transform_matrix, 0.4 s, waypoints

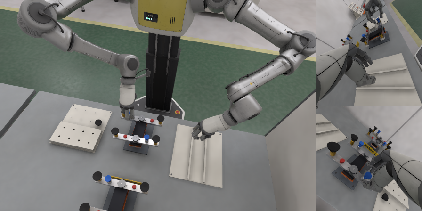R 495 -48 128, -1 0 -100, 99 14 -1, 35, tips 14 25 134, 26 76 135, 7 76 135, -11 46 66. L 540 295 134, 0 0 -100, -37 93 0, 40, tips 14 -23 134, 26 -79 135, 7 -79 135, -11 -43 71. Base. Camera 968 138 860, -59 -8 -80, -20 98 5
right matrix: -0.142 0.990 -0.005 0.495 0.990 0.142 0.001 -0.048 0.001 -0.005 -1.000 0.128; gripper: 0.035; thumb: 0.014 0.025 0.134; index: 0.026 0.076 0.135; middle: 0.007 0.076 0.135; ring: -0.011 0.046 0.066
left matrix: -0.927 -0.374 0.003 0.540 -0.374 0.927 -0.001 0.295 -0.002 -0.002 -1.000 0.134; gripper: 0.040; thumb: 0.014 -0.023 0.134; index: 0.026 -0.079 0.135; middle: 0.007 -0.079 0.135; ring: -0.011 -0.043 0.071
base: 0.000 0.000 0.000

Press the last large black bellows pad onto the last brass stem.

right matrix: -0.142 0.990 -0.008 0.495 0.990 0.142 0.009 -0.050 0.010 -0.006 -1.000 0.141; gripper: 0.036; index: 0.026 0.076 0.136; middle: 0.007 0.077 0.136; ring: -0.011 0.043 0.071
left matrix: -0.925 -0.381 0.002 0.540 -0.381 0.925 0.003 0.296 -0.003 0.002 -1.000 0.134
base: 0.000 0.000 -0.001
